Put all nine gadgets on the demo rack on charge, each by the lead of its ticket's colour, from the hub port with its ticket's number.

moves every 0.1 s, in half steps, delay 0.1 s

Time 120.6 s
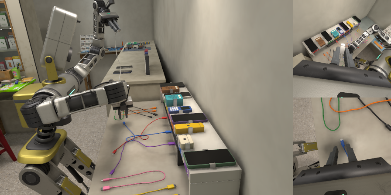C521 R456643533493597525596500527027e462573449 L457522569552565444426501433015e414556609

R499508503500494500500
hold
hold
R500504500
R501510502
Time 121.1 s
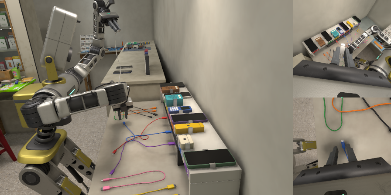C521 R456644533493597525595500530027e463574449 L457522569552565444426501433015e414556609

R501518502
R501524502
R503528503
R503528503498502501500
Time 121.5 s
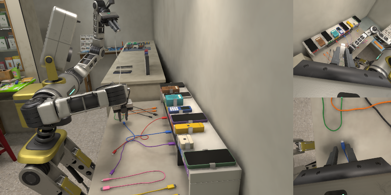C521 R456648533493597525596500530027e463577450 L457522569552565444426501433015e414556609

R503522501
R503512501
R503506501
hold
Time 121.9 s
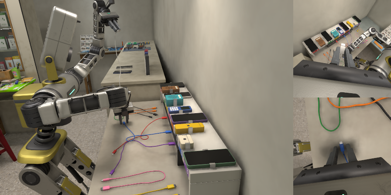C521 R456652534492597524596500529027e462579451 L457522569552565444426501433015e414556609

hold
hold
R500500500500500500473
hold
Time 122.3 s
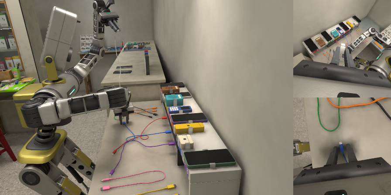C521 R456652534492597524596500529011e462579451 L457522569552565444426501433015e414556609

hold
hold
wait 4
R499492496
R498484494
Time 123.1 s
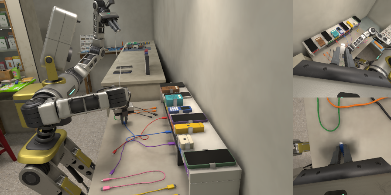C521 R456652534492597524596500529011e462579451 L457522569552565444426501433015e414556609

R497470491500504500500
R495458485500506500500e502464480
R496442476502508499500
R496430468500512500500
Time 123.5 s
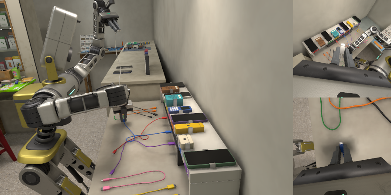C521 R456645531493597525597500526011e463572447 L457522569552565444426501433015e413556609

R497426459500514500500
R499428452500516500500
R503436444500520500500e492452439
R504442437499522503500
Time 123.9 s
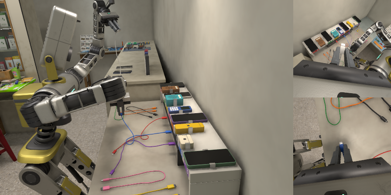C521 R455630522497596526599499515011e462562435 L457522569552565444426501433015e414556609

R509448432499526503500
R510452429500528500500
R509458427500528500500e477464425
R506462424498530501500
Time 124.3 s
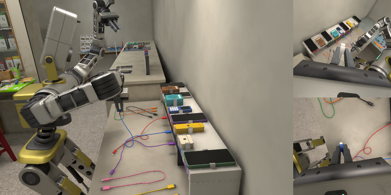C521 R457619507502596527600499495011e458554419 L457522569552565444426501433015e414556609

R509464421498530501500
R513468420500530500500
R515474417500532500500
R514480415498534501500e458490423
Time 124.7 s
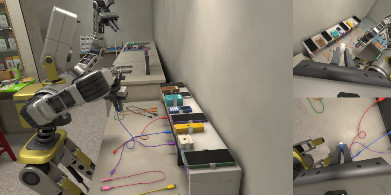C521 R459611488508596525595500470011e451551402 L457522569552565444426501433015e414556609

R514484415498534501500
R516486415498536501500
R522490415500536500500
R527492417500534500500
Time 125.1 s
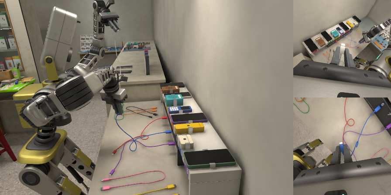C521 R462608470514596522584500446011e441552387 L457522569552565444426501433015e414556608

R532492418498532501500e454514444
R536492418498532501500
R539494420500534500500
R543496420500534500500
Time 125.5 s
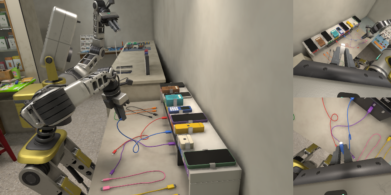C521 R468606454518596519571500430011e431556375 L457522569552565444426501433015e414556609

R548498423498534501500
R554500427498534501500e477510480
R559498432500534500500
R563496437499534498500
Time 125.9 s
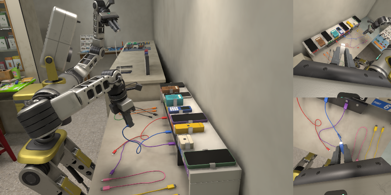C521 R480606436522597513549501413011e426560371 L457522569552565444426501433015e414556608

R568504444497534499500
R573512453500534500500
R576522462500530500500
R576528468499526498500e530498521
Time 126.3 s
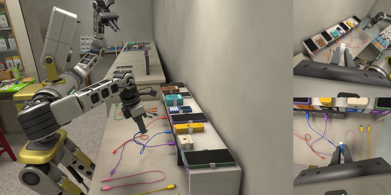C521 R496608425525597507526501404011e429561372 L457522569552565444426501433015e414556608

R577532477499524498500
R575532484499522498500
R565530493500518500500
R552522499499516498500
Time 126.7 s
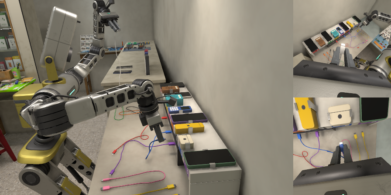C521 R511615421525597503510500401011e438561378 L457522569552565444426501433015e414556608

R535514503499512498500
R522508503
R511502503500502500500
hold
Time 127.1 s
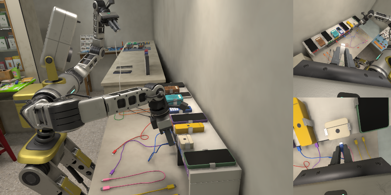C521 R516617422526597501505500400011e442562382 L457522569552565444426501433015e414556608

hold
hold
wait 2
R502500499
hold
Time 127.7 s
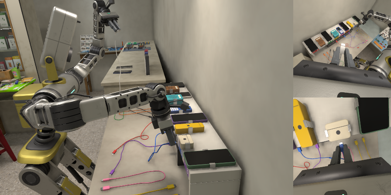C521 R516617422526597501505500400011e442562382 L457522569552565444426501433015e414556608

R502500499
R502500499
R504500501
hold
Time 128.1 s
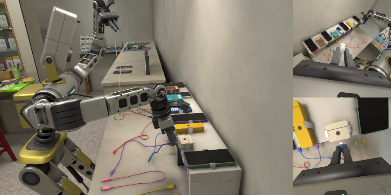C521 R517617422526597501505500400011e442562382 L457522569552565444426501433015e414556608

R503500501
R502500499
R504498499
R504498501
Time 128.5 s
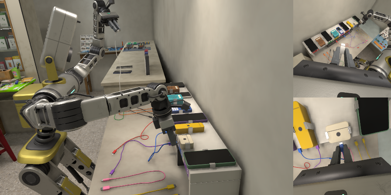C521 R518617422526597501505500400011e442562383 L457522569552565444426501433015e414556608

R504500501
hold
R504500499
hold
